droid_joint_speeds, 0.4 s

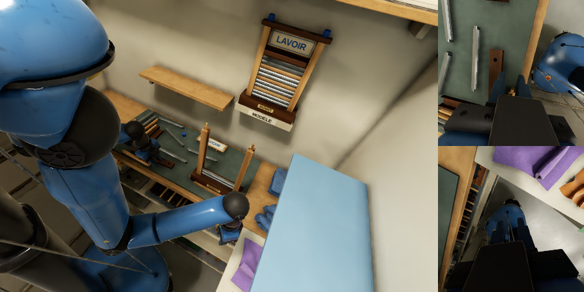R joints 35 -8 118 0 -110 0, 320 -385 981, 0 0 -100, -58 -82 0, 26. L joints -30 -16 115 -3 -81 -46, 367 66 939, 29 -11 -95, -93 -27 -25, 24. Torso joints 831. Base. Camera 39 -481 1696, 59 40 -70, 67 -73 15

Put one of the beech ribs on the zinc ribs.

[0.00, 0.00, 0.00, 0.00, 0.00, 0.00, 0.72, 0.81, -0.43, 0.19, 0.26, 0.24, -0.82, 0.74, 0.000, 0.000, 0.000, 0.000]
